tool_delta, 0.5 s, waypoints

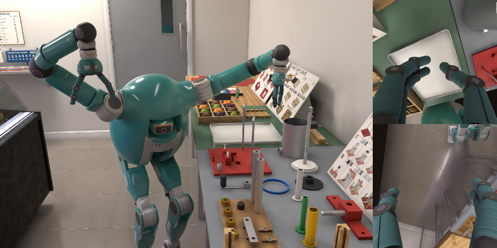R -351 321 1229, 0 100 0, 87 0 48, 126, tips 0 -75 146, 12 74 147, -12 74 147. L 410 446 1541, -3 100 2, -43 1 -90, 16, tips 0 17 146, 12 -15 146, -12 -16 147. Base. Camera 629, -1 33 94, 100 2 0

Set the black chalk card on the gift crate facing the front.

R500500500 L559431502505492571499t500499500i500499500m500500500 B500500500
